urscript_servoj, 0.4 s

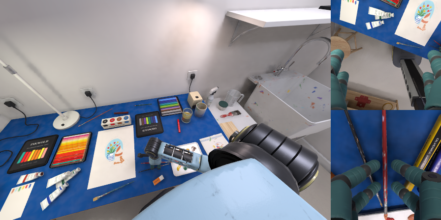R joints -5 16 -35 107 10 -93 71, 316 -114 20, 0 0 -100, 84 -55 0, 14, tips 19 -15 131, 19 15 131, -19 16 131, -19 -15 131. L joints 120 57 -90 86 105 -116 123, 466 328 524, 0 0 -100, 0 -100 0, 112, tips 19 66 131, 19 -66 131, -19 -66 131, -19 66 131. Torso joints 773. Base. Head -34 49. Camera 117 -43 730, 54 -37 -75, -56 -83 0
servoj([-0.0894, 0.2831, -0.6126, 1.8652, 0.1773, -1.6237, 1.2330]) # right
rq_move(222) # right
set_thumb([0.019, -0.015, 0.131]) # right
set_index([0.019, 0.015, 0.131]) # right
set_middle([-0.019, 0.016, 0.131]) # right
set_ring([-0.019, -0.015, 0.131]) # right
servoj([2.0863, 0.9931, -1.5661, 1.4996, 1.8401, -2.0207, 2.1403]) # left
rq_move(0) # left
set_thumb([0.019, 0.066, 0.131]) # left
set_index([0.019, -0.066, 0.131]) # left
set_middle([-0.019, -0.066, 0.131]) # left
set_ring([-0.019, 0.066, 0.131]) # left
set_torso([0.773])
set_base([0.000, 0.000, 0.0000])
set_head([-0.5986, 0.8516])

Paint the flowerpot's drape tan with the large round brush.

servoj([-0.0892, 0.2820, -0.6132, 1.8531, 0.1759, -1.6124, 1.2312]) # right
set_middle([-0.019, 0.015, 0.131]) # right
